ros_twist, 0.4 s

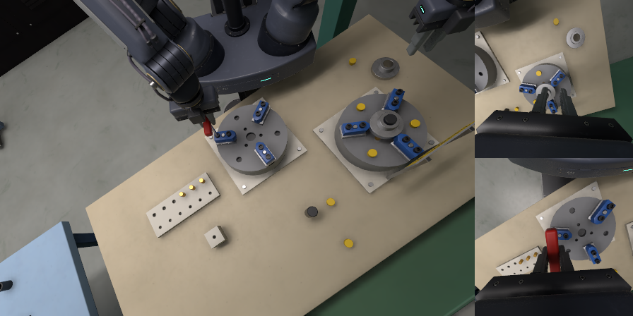R 334 -126 224, 0 0 -100, -3 100 0, 20. L 303 398 293, 0 -1 -100, 0 100 -1, 24. Base. Camera 638 22 763, -31 -14 -94, 13 97 -19

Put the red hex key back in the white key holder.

right_twist: {linear: {x: 0.015, y: -0.002, z: 0.063}, angular: {x: 0.00, y: 0.01, z: -0.11}}
right_gripper: {position: 0.000}
left_twist: {linear: {x: 0.000, y: 0.000, z: 0.000}, angular: {x: 0.00, y: 0.00, z: 0.00}}
left_gripper: {position: 0.024}
cmd_vel: {linear: {x: 0.000, y: 0.000}, angular: {z: 0.000}}
